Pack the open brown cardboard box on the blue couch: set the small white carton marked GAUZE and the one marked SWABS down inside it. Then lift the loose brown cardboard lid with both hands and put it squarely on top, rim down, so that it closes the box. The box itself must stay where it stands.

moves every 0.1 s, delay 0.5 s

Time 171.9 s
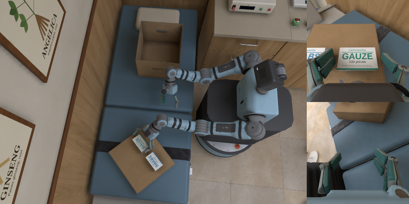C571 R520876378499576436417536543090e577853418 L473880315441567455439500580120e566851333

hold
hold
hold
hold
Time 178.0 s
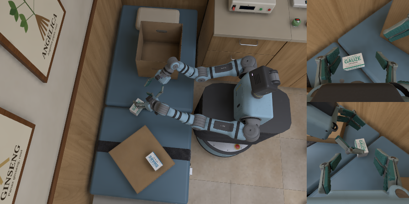C571 R492861397443567452433496574090e572859424 L476865385443564552573511567097e563853342

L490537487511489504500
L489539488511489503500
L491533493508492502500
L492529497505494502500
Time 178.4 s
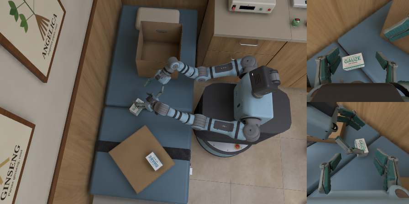C571 R492861397443567452433496574090e572859424 L476867384442562552572510569104e564856342

L493526501
L493526503
L494524503
L495519503
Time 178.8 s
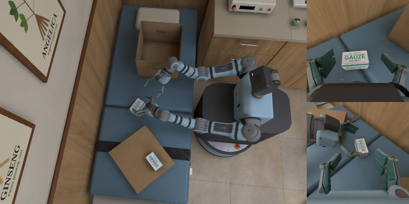C571 R492861397443567453433496574090e572859424 L472882380432552552561501579119e568868339

L498510501
hold
L500500500
L500500500500500500478
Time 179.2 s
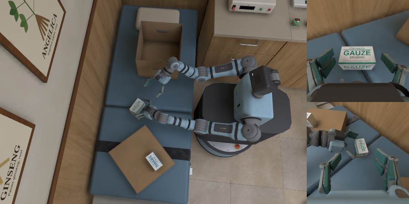C571 R492861397443567453433496574090e572859424 L469893381430550551558499581119e567867339

hold
L500500500
hold
hold
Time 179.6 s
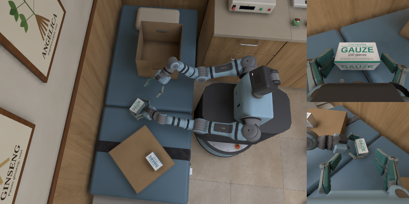C571 R492861397443567452433496574090e572859424 L468896381430550551558499581119e567866339

hold
hold
hold
R500498500 L500499500
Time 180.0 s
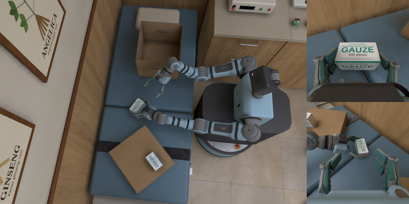C571 R492861397443567452433496574090e572859424 L468896381430550551558500581100e567865339

R500493500e501494499 L500493500e500492500
R501485500e501486499 L500485500e500483500
R501478500e500479500 L500476500e500478500
R501475500e499477500 L501474500e500480500
R500475500e499477500 L501475500e500480500
R500479500e500479500 L500479500e500479500
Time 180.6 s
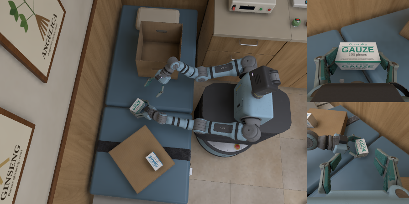C571 R492860397443567453433496574090e572858424 L468896381430550551558499581099e567865339

R500485500e502484499 L500484500e500479500
Le500487500
hold
hold
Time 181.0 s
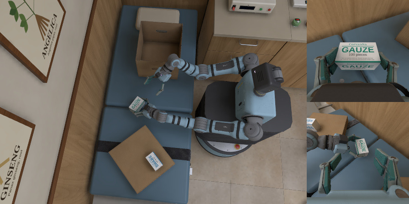C571 R492850397443567453433496574090e572849424 L468885381430550551558499581099e567856339

hold
hold
R504500499499503500500 L506484502500506499500
R508501498498506500500 L512469504500513498500
